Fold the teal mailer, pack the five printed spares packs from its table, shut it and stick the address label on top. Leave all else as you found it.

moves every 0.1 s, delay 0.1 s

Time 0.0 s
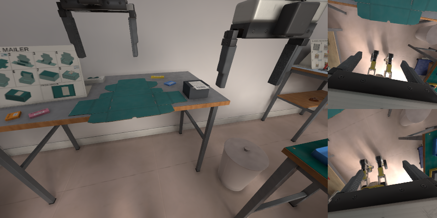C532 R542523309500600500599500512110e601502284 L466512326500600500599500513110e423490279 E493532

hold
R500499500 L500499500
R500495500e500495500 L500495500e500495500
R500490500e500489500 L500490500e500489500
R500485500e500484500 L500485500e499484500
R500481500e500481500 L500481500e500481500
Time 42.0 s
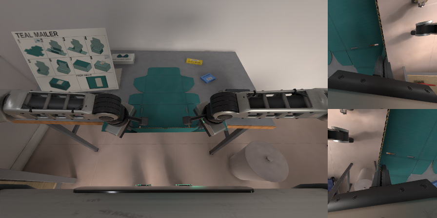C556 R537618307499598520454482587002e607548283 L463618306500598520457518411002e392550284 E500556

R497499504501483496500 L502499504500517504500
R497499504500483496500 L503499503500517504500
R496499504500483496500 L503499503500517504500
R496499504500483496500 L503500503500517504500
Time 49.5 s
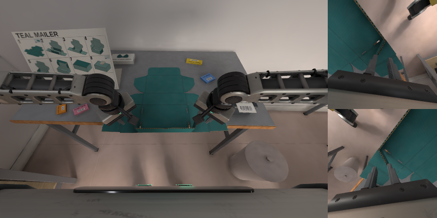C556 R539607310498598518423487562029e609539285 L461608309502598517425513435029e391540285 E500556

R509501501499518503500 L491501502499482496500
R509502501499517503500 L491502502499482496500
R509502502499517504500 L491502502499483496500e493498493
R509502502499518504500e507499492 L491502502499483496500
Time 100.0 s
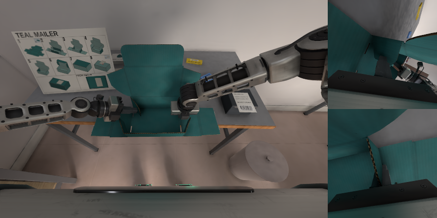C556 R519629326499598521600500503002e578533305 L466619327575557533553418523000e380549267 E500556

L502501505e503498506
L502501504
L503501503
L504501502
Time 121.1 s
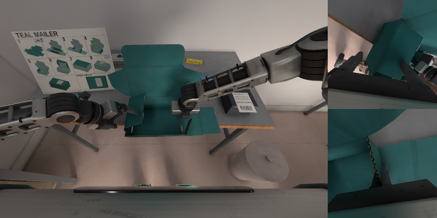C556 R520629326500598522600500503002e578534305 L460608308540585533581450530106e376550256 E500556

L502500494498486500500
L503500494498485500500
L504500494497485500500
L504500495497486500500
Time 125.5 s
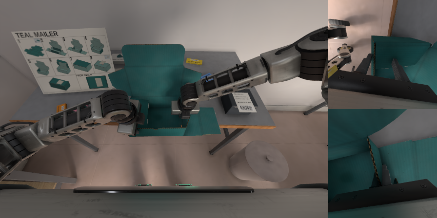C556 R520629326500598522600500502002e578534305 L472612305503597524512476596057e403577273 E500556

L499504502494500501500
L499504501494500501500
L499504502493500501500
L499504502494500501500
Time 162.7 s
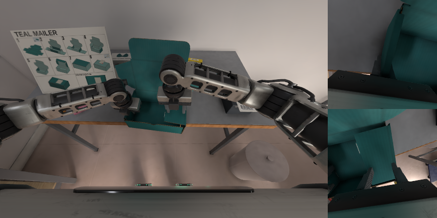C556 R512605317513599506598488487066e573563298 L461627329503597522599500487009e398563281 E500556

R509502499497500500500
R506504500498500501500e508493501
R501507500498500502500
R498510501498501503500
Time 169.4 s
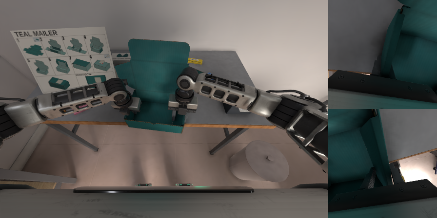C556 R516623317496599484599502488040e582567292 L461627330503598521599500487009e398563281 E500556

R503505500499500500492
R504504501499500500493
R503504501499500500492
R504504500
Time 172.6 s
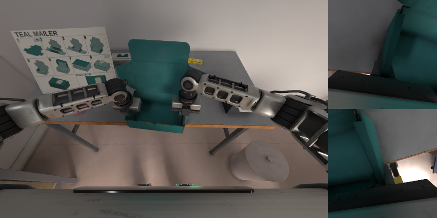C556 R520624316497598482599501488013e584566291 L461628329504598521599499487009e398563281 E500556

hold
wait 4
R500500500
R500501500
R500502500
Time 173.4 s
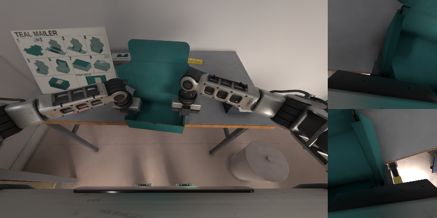C556 R520624316498598482599499488009e584566291 L461628329504598521599499487009e398563281 E500556

R500503500
R500504500
R500505500
R500507500
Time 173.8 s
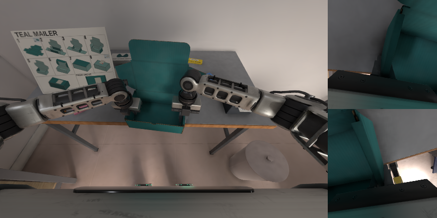C556 R520625316498598482599500488009e584566291 L461628329503598521599500487009e398563282 E500556

R500508500
R501509500
R501510500
R501511500
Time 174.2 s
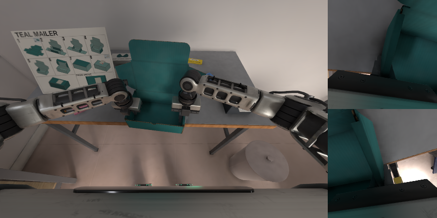C556 R520625317498599483599500488010e584567291 L461628330503598521599500487009e398563282 E500556

R501511499
R501510499
R501510499
hold
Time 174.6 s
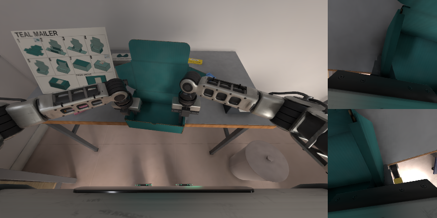C556 R520627317498599484599500488010e584567291 L461628330503598521599500488009e398563282 E500556

hold
hold
R501505499499499499515 L499501501
R502502499499499499521 L499500500
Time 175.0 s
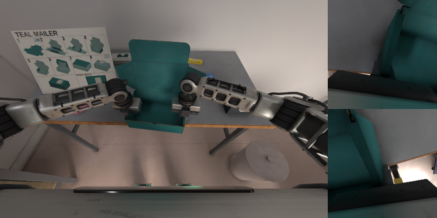C556 R520627317498599483599500488010e584567291 L461628330503598521599500488009e398563282 E500556

R502499499 L499499500
R501494500500500500500
R500488500502500500500
R499482500504500500500 L501499501
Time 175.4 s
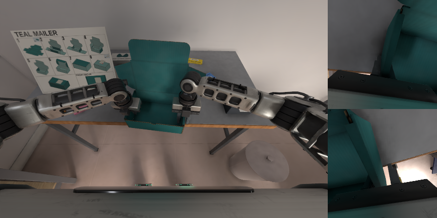C556 R521626316499599483599499488031e584567290 L461627329503598521599500487009e398563281 E500556

R499474499507500499500
R499468498508500499500
R499465497509500499500
R501466498510500499504
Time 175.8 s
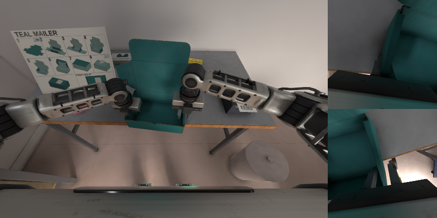C556 R520614316500600494599500488031e587564291 L461627329503598521599500487009e398563282 E500556

R506471503510497499500
R510479507509494499497
R508489506506496500500
hold
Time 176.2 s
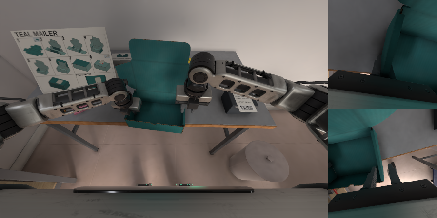C556 R523603317501600508600500493032e591559292 L461627329503598521599500487009e398563282 E500556

hold
hold
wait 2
R511497508505494500503e512491497 L495499500500499500500
R522494517510489500506 L489499500500497500500
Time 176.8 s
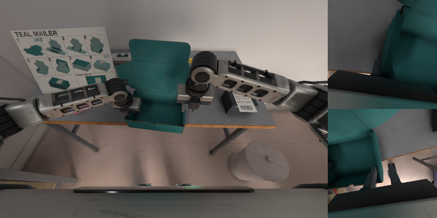C556 R523603317500600509600500493032e592558291 L461627329503598521599500487009e398563282 E500556

R526492522512487500500 L483499500500496500500
R524493522511487500504 L479500500500495499500
R521494525511488501500 L475501501500494499500
R517495528510490501504 L475501501500494500500
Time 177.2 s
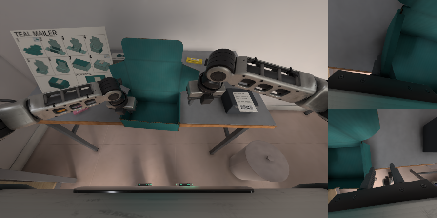C556 R533600325497597523599500511042e602553287 L454627329501598521600500493009e394561279 E500556

R511497532508491502500 L476500501500494500500
R506498537507492502504 L477499501500494500500
R504500539506493503500 L477499500500494500500
R503501538506493503504 L477499499500494500500
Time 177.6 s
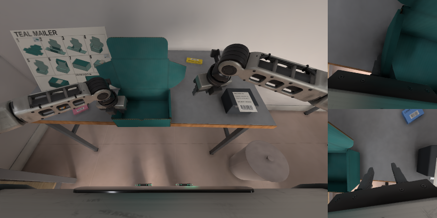C556 R538598339491593535597500525050e606551284 L444627330499598521600500502009e389559274 E500556

R503501537507493503500 L476499500501494500500
R502501537507493502503 L476499501501495500500
R502502537506493502500e493498507 L476500501500495500500e490490491
R502502536506493503504 L476500500500494500500
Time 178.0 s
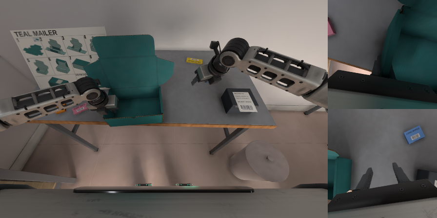C556 R540599355483589541594501535057e604551285 L434626330497598522599500510009e385557269 E500556

R503502535506493503500 L476500501500494499500
R502501535506492503504 L477500502500494499500
R502500536507492503500 L477500502500494500500
R503500536507493503504 L477500501500494500500
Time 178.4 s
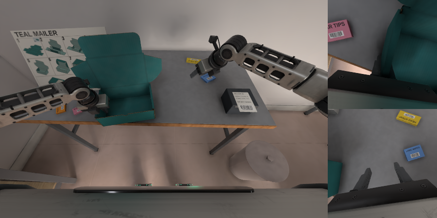C556 R540600371474585546589502546065e600552289 L423627330496598521598500519009e381553266 E500556

R503500536506493502500 L481499501501495500500
R502499536506493502500 L487499501501497500500
R502499529505495502500 L493500501
R502500521504496502500
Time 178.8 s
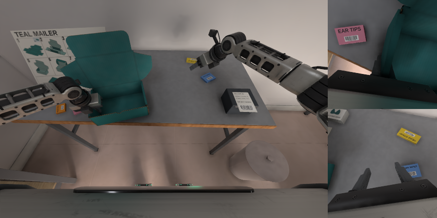C556 R542600387466579551583500555069e592553294 L415627330494598521597500526009e379552263 E500556

R501499511
R500500503501500500504
hold
R500501500500500500497
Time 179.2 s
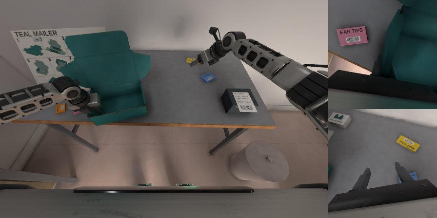C556 R542599392463577552581500558073e588553296 L415627331494598521597500526009e379551263 E500556

hold
R500500500
hold
hold
hold
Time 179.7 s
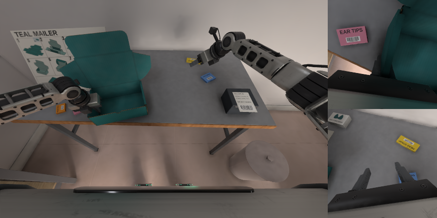C556 R542599392463577552581500558070e588553296 L415627331494598521597500526009e379552263 E500556

R500500498 L500499498 B501500500
R500500495 L500499495 B504500500
R500500492 L500500492 B507500500
R500501490 L500501490 B510500500
R500501488 L500500488 B512500500
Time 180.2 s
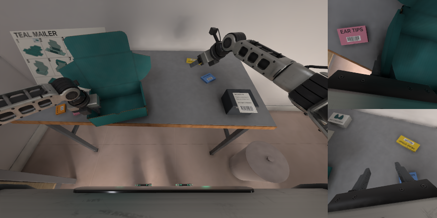C556 R542599390463577552581500558070e590553295 L415627329494598521597500526009e378551262 E500556

R500500487 L500499487 B514500500
R500500486e513497492 L500500486 B514500500
R500500485 L500500485 B515500500
R500499485 L500500485 B514500500
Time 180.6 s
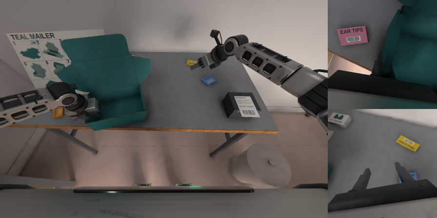C556 R542600385463577552581500558070e595553292 L415627323494598521597500526009e376549258 E500556

R500501486 L500500486 B514500500
R500501488 L500500488 B512500500
R500500490 L500499490 B510500500
R500500492 L500499493 B507500500
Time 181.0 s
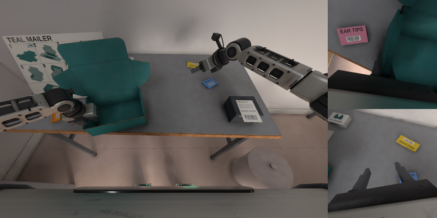C556 R542600379463577552581500558070e599553288 L415627317494598521597500526009e375547254 E500556

R500500495 L500500495 B504500500
L500500499
R501500500 L501500501500500499500 B500500501
R501499500 B501500502
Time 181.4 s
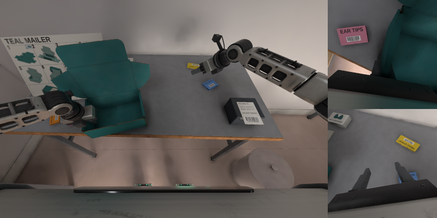C556 R542600377463577552581500558070e601553287 L415627315494598521597500526009e374547253 E500556

R502500500 L501499501 B501500503
R503500499500501500500 L502499501 B501500504
R504500497 L503499501500501500500 B501500505
R504499497 L503500501 B502500506
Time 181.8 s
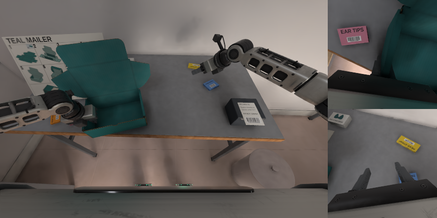C556 R543600377463577552582500558070e601553286 L415627315494598521597500526009e374547254 E500556

R505500497500501500500 L503500501 B502500507
R506500496 L504500501500501499500 B502500509
R507500495500502500500 L505499501501502499500 B502500510
R509500495 L505499502501502500500 B503500511
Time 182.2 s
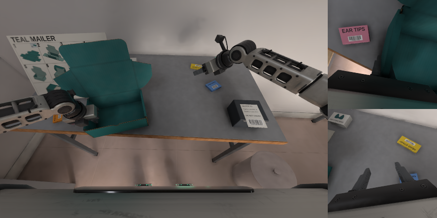C556 R545600375464577553582500557070e603553285 L417627316495598520597500525009e375548255 E500556

R510500494500502500500 L507500503500502500500 B503500511
R512500493500502500500 L508500504500502500500 B503500512
R512500492500502500500 L508500503500502499500 B503500514
R513500492500502500500 L508500503500502499500 B504500515
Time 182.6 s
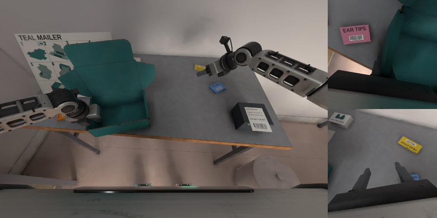C556 R549600372465577554584500554070e607553282 L419627317495598521598501522009e376549256 E500556

R513500492500503500500 L509500503500503500500 B504500515
R515500491500503500500 L510499504501503500500 B504500516
R516500489500503500500 L511499503501503499500 B504500518
R516500489500503500500 L511500503500503499500 B505500518
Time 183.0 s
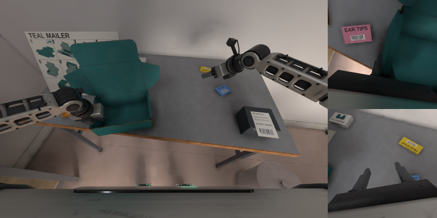C556 R555599369468577555586499551070e611552277 L423627318496598521598500518009e377551258 E500556

R517500488500503500500 L512500504500504500500 B505500519
R519501487500504500500 L513500505500504500500e505503510 B505500520
R519501486500504500500 L513499504500504500500 B505500521
R519499486500504500500 L514499504500504499500 B505500521
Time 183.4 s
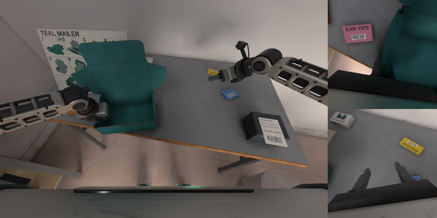C556 R563600364471577557589499547070e616550271 L428627320497598521599500513009e379553262 E500556

R520500485499504500500 L515500504500504499500 B506500521
R520500484499504500500 L515500504500504499500 B506500522
R520500484500504500500 L515500504500504500500 B506500523
R520501483500504500500 L515500503500504500500 B505501523
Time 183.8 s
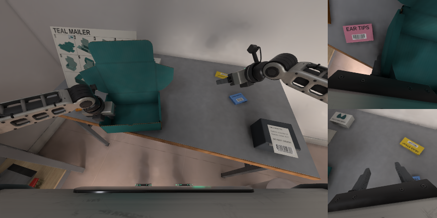C556 R571599357474577558591500541070e621546263 L434627322499598521600500507009e382555266 E500556

R521500482500505500500 L516500503501504500500 B506501524
R521500481500505500500 L517500504501505499500 B506500524
R522500481500504500500 L518499504500505499500 B506500525
R522501480500504500500 L518499503500505500500 B506500525
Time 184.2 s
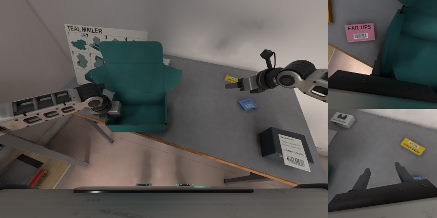C556 R580599350478577560594499535070e625542254 L441627324500598522600500500009e385558269 E500556

R521500479500505500500 L518499502500505500500 B506500525
R521500478500505500500 L518500503500505499500 B507500525
R521500477500505500500 L519500503500505499500 B507500525
R521500477500505500500 L519500502500505499500 B506500525
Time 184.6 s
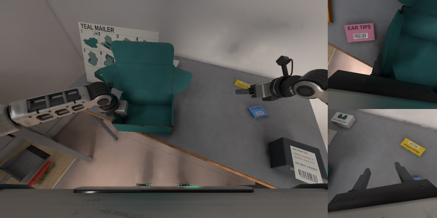C556 R589599341482577562596499528070e628534245 L449627325501598521600500493009e389560274 E500556

R520501477500505500500 L519499501500505500500 B506500525
R520500477500505500500 L518499501501505500500 B506500526
R519500477500505500500 L518500501501505499500e510501510 B507500526
R518500476500505500500 L518500501500505499500 B507500525
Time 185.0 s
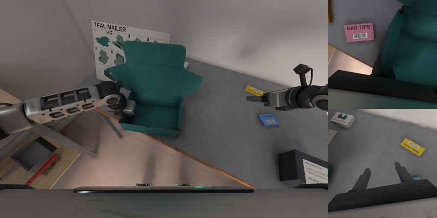C556 R598599331487577563598499521070e629525236 L457627326503598521599501485009e394563278 E500556

R518500475499505500500 L519499501500505499500 B506501525
R518500475499505500500 L519500500500505500500 B506501525
R517500475500505500500 L518500499500505500500 B506500525
R517500475500505500500e495487480 L519499499500505499500 B506500524
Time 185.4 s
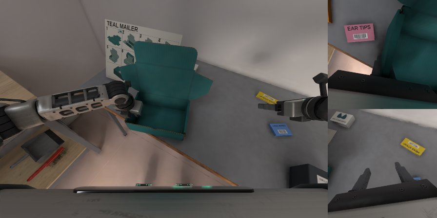C556 R606599320492577563599499513070e628516228 L465627326505598521598500478009e399563282 E500556

R517500475500505500500 L520499499500505499500 B506500524
R516499475500505500500 L519499499500505500500 B506500524
R514500475500505500500 L517500499500505500500 B506500523
R514501475500505500500 L517500498500505499500 B506500522
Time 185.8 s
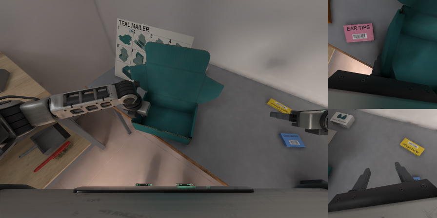C556 R613599310497577564600499506070e626511220 L473626326506598521596500471009e404565285 E500556

R514500475500504500500 L517500498500504499500 B505500522
R513500476500504500500 L517500498500504499500 B505500522
R512501477500504500500 L516499497500505499500 B505500521
R511501477500505500500 L516499497500505500500 B505500520
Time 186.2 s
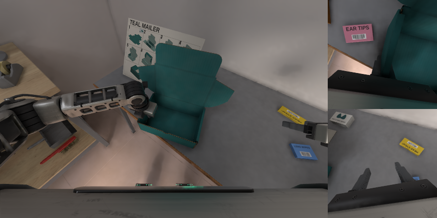C556 R619599299501577564600499499070e622507211 L480626325508598520593500464009e409566287 E500556

R511500477500505500500 L515500497500504500500 B505500519
R510499478500504500500 L515500497500504499500 B505500518
R509500479500503500500 L514500498500504499500 B505500518
R508500480500503500500 L514499497500503500500 B504500517
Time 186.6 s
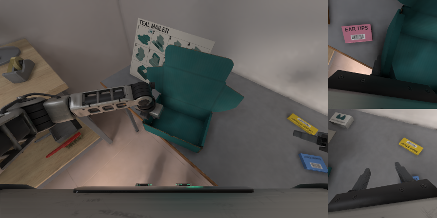C556 R624599289506577564600499492070e619505203 L486626324509598520591500458009e414568289 E500556

R508500480500504500500 L512499497500503500500 B504500516
R507500481500504500500 L512499497500504499500 B504500515
R506500482500503500500 L511500497500503499500 B503500514
R505501483499503500500 L511500497500503500500 B503500513
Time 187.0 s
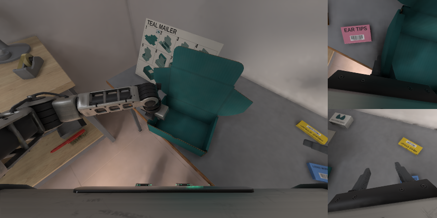C556 R627599281509577564599499487070e615504197 L492626323510598519588500453009e418568291 E500556

R506500483500503500500 L510500497500503500500e508497504 B503500512
R505500485500503500500 L510499498500503499500 B503500512
R505500487500502500500 L509499498500502499500 B503500510
R504500488500502500500 L507500497500502500500 B502500509
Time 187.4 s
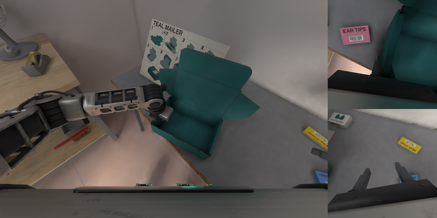C556 R629599274512577563598499483070e611503193 L496627322511598519586500450009e421568292 E500556

R504500488500502500500 L507500498500502500500 B502500508
R503500489500502500500 L507500498500502499500 B502500507
R503500491500502500500 L506500499500502499500 B502500506
R502500493 L505500499 B501500505
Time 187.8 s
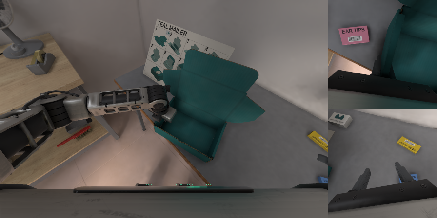C556 R631599269514577563598499480070e609502191 L500627321511598519585500447009e424569293 E500556

R502500493500501500500 L504499499500501500500 B500500503
R502500494 L504499499 B500500502
R501500496500501500500 L503500499500501500500
R501500497 L502500500
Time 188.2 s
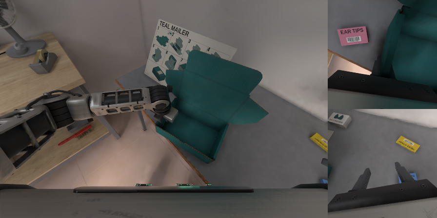C556 R632599266515577563598499478070e608501189 L501627320511598519584501446009e425569293 E500556

L501500500
R501500498 L502499500
hold
hold
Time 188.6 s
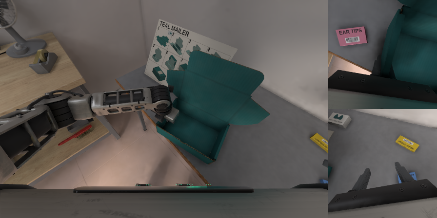C556 R632599265515577563597499478070e607501189 L502627320511598518584501445009e426569293 E500556

hold
R506502503498497500500
R513504506495494500500
R521507509492490500500
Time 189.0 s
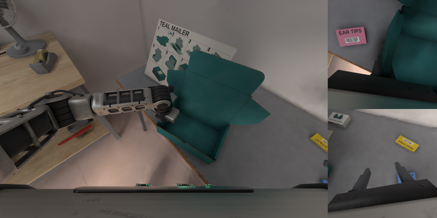C556 R633600265514577562598499479070e608500191 L502627320511598519584501445009e426569294 E500556

R526508512491487500500
R528508513490486500500
R528508513490486500503
R528508513490486499500
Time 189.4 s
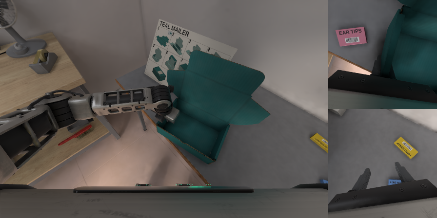C556 R644603270504585553600497497070e618493215 L502627320511598518584501445009e426569293 E500556

R528509514490486499494
R528510513489486500500
R528510513489486500500
R528512514490487499504
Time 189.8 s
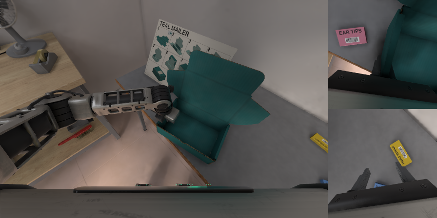C556 R656606276494592539598499519073e622497235 L502627320511598518584501445009e426569293 E500556

R528515516492487498500
R526518516493488497500
R523519515494490497500
R517516512496493498500e507537498
